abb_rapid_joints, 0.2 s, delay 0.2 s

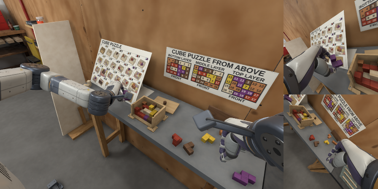R joints 88 73 -79 128 73 -67 37, 480 -250 193, 0 0 -100, 94 35 0, 0, tips 15 36 124, 16 57 126, 6 43 74, -10 40 66, -21 39 60. L joints 65 44 -89 120 -1 -105 117, 572 217 99, 55 13 -82, -60 -62 -50, 22, tips 15 -21 125, 15 -71 126, 7 -45 65, -10 -42 59, -22 -41 53. Torso joints 705. Camera 198 -224 516, 62 53 -59, 65 -76 0
T_ROB_R: MoveAbsJ [87.8,73.5,-78.9,127.5,73.4,-67.1,37.0], vmax, fine, tool0;
T_ROB_R: g_MoveTo 0.0;
T_ROB_R: Set_thumb [15.3,36.5,124.2];
T_ROB_R: Set_index [15.9,56.6,125.9];
T_ROB_R: Set_middle [6.0,43.4,74.0];
T_ROB_R: Set_ring [-9.6,40.2,65.6];
T_ROB_R: Set_little [-21.4,39.1,59.5];
T_ROB_L: MoveAbsJ [65.2,43.5,-88.7,120.3,-0.5,-105.5,117.2], vmax, fine, tool0;
T_ROB_L: g_MoveTo 22.2;
T_ROB_L: Set_thumb [14.7,-20.8,124.7];
T_ROB_L: Set_index [15.3,-71.4,125.8];
T_ROB_L: Set_middle [6.6,-44.5,65.4];
T_ROB_L: Set_ring [-9.9,-42.0,58.5];
T_ROB_L: Set_little [-21.8,-40.8,53.0];
Set_torso [704.9];

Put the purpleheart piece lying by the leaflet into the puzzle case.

T_ROB_R: MoveAbsJ [87.7,73.5,-79.0,127.6,73.3,-67.0,37.1], vmax, fine, tool0;
T_ROB_R: Set_thumb [14.9,36.3,124.5];
T_ROB_R: Set_index [15.8,56.5,125.9];
T_ROB_R: Set_middle [6.0,43.5,73.7];
T_ROB_R: Set_ring [-9.6,40.1,65.7];
T_ROB_R: Set_little [-21.2,39.1,59.6];
T_ROB_L: MoveAbsJ [72.3,46.3,-100.0,122.5,-10.1,-93.5,102.0], vmax, fine, tool0;
T_ROB_L: g_MoveTo 7.1;
T_ROB_L: Set_thumb [15.2,-28.1,123.7];
T_ROB_L: Set_index [16.1,-64.2,124.7];
T_ROB_L: Set_middle [6.7,-44.6,65.4];
T_ROB_L: Set_ring [-10.1,-41.3,59.0];
T_ROB_L: Set_little [-21.6,-40.8,52.9];
Set_torso [705.9];
